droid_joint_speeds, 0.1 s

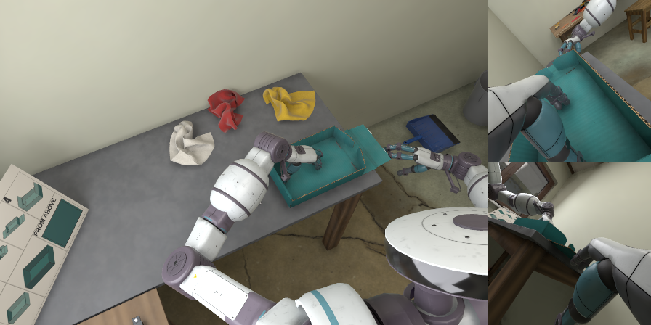R joints 33 47 -14 72 149 -64 -111, 654 -390 669, 42 68 -60, 32 51 80, 119, tips 21 -14 152, 29 130 153, 6 130 155. L joints 76 33 -58 99 74 -66 -31, 681 -8 761, 1 -2 -100, -15 99 -2, 110, tips 21 8 153, 30 -122 155, 6 -123 154. Torso joints 404. Base. Camera 47 354 2007, 51 -12 -85, -29 -96 -4

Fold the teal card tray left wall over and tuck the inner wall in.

[0.03, -0.17, 0.12, -0.03, -0.21, -0.07, 0.09, 0.00, 0.000, 0.000, 0.000, 0.000, 0.000, 0.000, 0.000, 0.000, 0.000, -0.01, 0.00, 0.00, 0.00, 0.00, 0.00, 0.00, 0.09, 0.000, 0.000, 0.000, 0.000, 0.000, 0.000, 0.000, 0.000, 0.000, 0.004, 0.000, 0.000, 0.00]
